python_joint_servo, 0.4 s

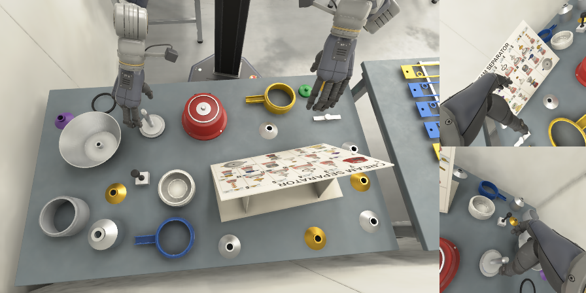R joints 18 56 -37 84 16 -96 29, 615 -169 175, 0 -1 -100, 99 -13 0, 83, tips 15 -3 124, 23 93 126, 6 97 125, -10 41 66, -22 39 60. L joints 57 74 -52 103 59 -98 28, 508 290 266, 0 0 -100, -100 0 0, 96, tips 15 12 123, 21 -106 124, 4 -106 125, -13 -107 122, -28 -104 102. Torso joints 534. Base. Camera 900 96 791, -33 -4 -94, -17 98 2
right.servo_j([0.317, 0.972, -0.646, 1.465, 0.287, -1.667, 0.512])
right.gripper.move(0.083)
right.move_thumb(0.015, -0.003, 0.124)
right.move_index(0.023, 0.093, 0.126)
right.move_middle(0.006, 0.097, 0.125)
right.move_ring(-0.010, 0.041, 0.066)
right.move_little(-0.022, 0.039, 0.060)
left.servo_j([1.001, 1.297, -0.914, 1.805, 1.030, -1.707, 0.493])
left.gripper.move(0.096)
left.move_thumb(0.015, 0.012, 0.123)
left.move_index(0.021, -0.106, 0.124)
left.move_middle(0.004, -0.106, 0.125)
left.move_ring(-0.013, -0.107, 0.122)
left.move_little(-0.028, -0.104, 0.102)
torso.move(0.534)
base.move(0.000, 0.000, 0.000)

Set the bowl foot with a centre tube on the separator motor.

right.servo_j([0.412, 0.890, -0.641, 1.546, 0.354, -1.623, 0.361])
right.gripper.move(0.052)
right.move_thumb(0.015, 0.011, 0.124)
right.move_index(0.023, 0.077, 0.126)
right.move_middle(0.006, 0.078, 0.125)
right.move_little(-0.021, 0.039, 0.059)
left.servo_j([1.001, 1.296, -0.914, 1.804, 1.030, -1.706, 0.492])
